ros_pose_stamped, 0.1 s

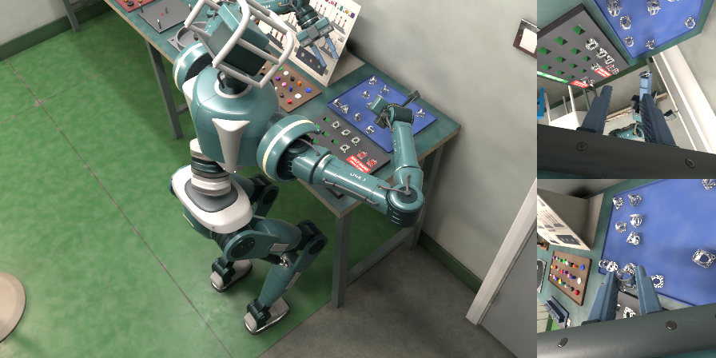R 436 -167 123, 39 69 -61, 41 -72 -55, 22. L 415 43 206, -2 -76 -65, 77 -42 47, 36. Base. Camera -522 -972 1343, 34 52 -78, 79 -61 -7
right_pose: {position: {x: 0.4360, y: -0.1666, z: 0.1233}, orientation: {x: -0.888, y: -0.126, z: -0.271, w: 0.350}}
right_gripper: {position: 0.0221}
left_pose: {position: {x: 0.4148, y: 0.0427, z: 0.2063}, orientation: {x: 0.823, y: 0.383, z: -0.188, w: 0.376}}
left_gripper: {position: 0.0355}
base: {forward: 0.0000, left: 0.0000, turn_left: 0.000}

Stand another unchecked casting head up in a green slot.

right_pose: {position: {x: 0.4338, y: -0.1512, z: 0.1524}, orientation: {x: -0.836, y: -0.013, z: -0.256, w: 0.485}}
right_gripper: {position: 0.0161}
left_pose: {position: {x: 0.4297, y: -0.0135, z: 0.2075}, orientation: {x: 0.709, y: 0.492, z: -0.294, w: 0.410}}
left_gripper: {position: 0.0345}
base: {forward: -0.0002, left: -0.0002, turn_left: 0.000}
